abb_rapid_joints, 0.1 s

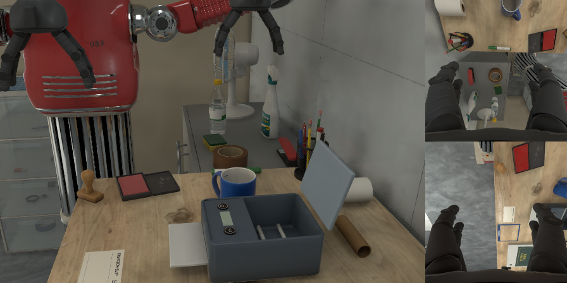R joints 98 4 -66 74 89 -115 -20, 510 27 317, 0 0 -100, 0 100 0, 126, tips 18 -74 147, 18 74 147, -18 74 147, -18 -74 147. L joints 8 104 20 116 -65 107 -58, 326 446 337, 0 0 -100, 0 -100 0, 126, tips 18 74 147, 18 -74 147, -18 -74 147, -18 74 147. Torso joints 480. Camera 1278 237 494, -92 12 -38, 13 99 0
T_ROB_R: MoveAbsJ [97.8,4.4,-65.8,73.9,88.7,-115.2,-19.6], vmax, fine, tool0;
T_ROB_R: g_MoveTo 126.1;
T_ROB_R: Set_thumb [18.4,-73.8,146.7];
T_ROB_R: Set_index [18.4,73.6,146.7];
T_ROB_R: Set_middle [-18.4,73.6,146.7];
T_ROB_R: Set_ring [-18.4,-73.6,146.7];
T_ROB_L: MoveAbsJ [8.4,103.9,20.5,115.9,-64.8,106.9,-58.5], vmax, fine, tool0;
T_ROB_L: g_MoveTo 126.1;
T_ROB_L: Set_thumb [18.4,74.0,146.6];
T_ROB_L: Set_index [18.4,-74.1,146.5];
T_ROB_L: Set_middle [-18.4,-74.1,146.5];
T_ROB_L: Set_ring [-18.4,74.1,146.5];
Set_torso [480.0];

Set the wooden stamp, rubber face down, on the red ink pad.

T_ROB_R: MoveAbsJ [97.7,4.4,-65.8,73.9,88.7,-115.2,-19.6], vmax, fine, tool0;
T_ROB_L: MoveAbsJ [8.4,103.8,20.4,116.0,-64.9,107.0,-58.5], vmax, fine, tool0;
